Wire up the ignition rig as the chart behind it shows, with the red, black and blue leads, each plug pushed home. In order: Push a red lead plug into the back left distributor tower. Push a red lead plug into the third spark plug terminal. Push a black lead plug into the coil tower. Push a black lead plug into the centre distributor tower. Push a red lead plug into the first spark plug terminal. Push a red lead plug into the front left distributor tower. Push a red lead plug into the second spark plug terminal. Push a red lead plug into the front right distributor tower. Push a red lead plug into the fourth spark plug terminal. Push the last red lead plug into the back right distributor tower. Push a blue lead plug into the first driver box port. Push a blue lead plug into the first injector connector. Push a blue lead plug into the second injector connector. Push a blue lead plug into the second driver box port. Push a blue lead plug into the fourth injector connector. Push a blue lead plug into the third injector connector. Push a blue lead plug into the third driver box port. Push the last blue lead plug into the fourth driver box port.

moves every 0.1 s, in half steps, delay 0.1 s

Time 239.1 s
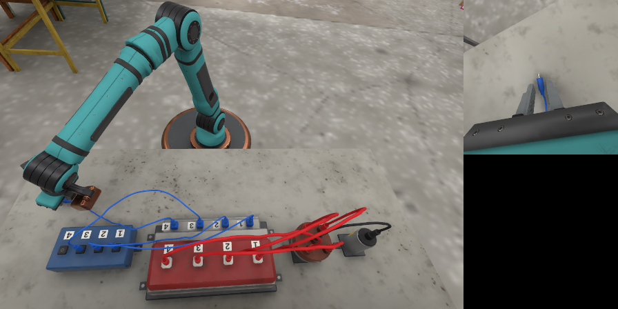C554 R374674327459591508518499598024

R499512504
hold
hold
hold
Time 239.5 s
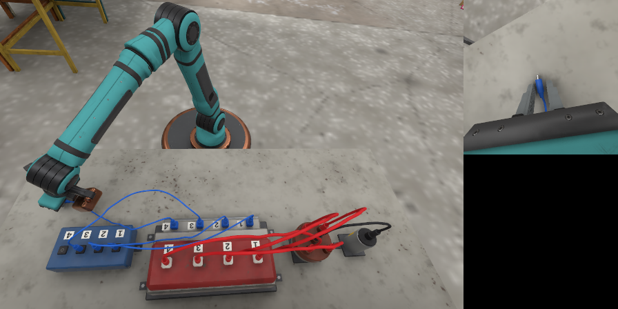C554 R374677327459591508519499598024

R500496502500500500476
hold
hold
hold
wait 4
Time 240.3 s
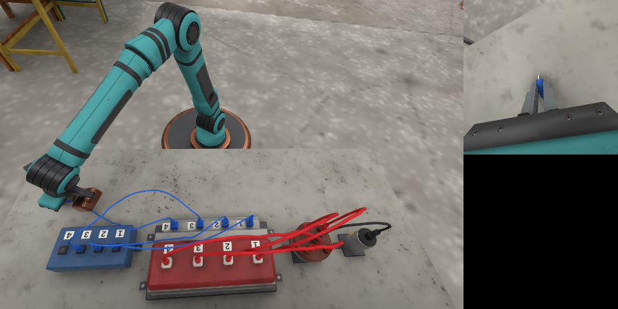C554 R374677327459591508519499598011

R500494502
R500480500
R501462496498500498500
R506438489496504489500
R512424477494510477500
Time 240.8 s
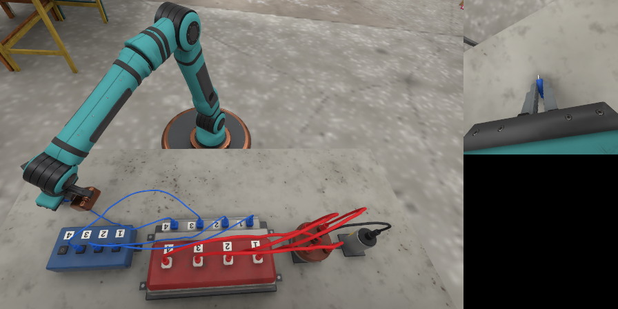C554 R374674327459591508519500598011

R516424466490516457500
R518432459484522442500
R520444454480526431500
R524450450475526428500
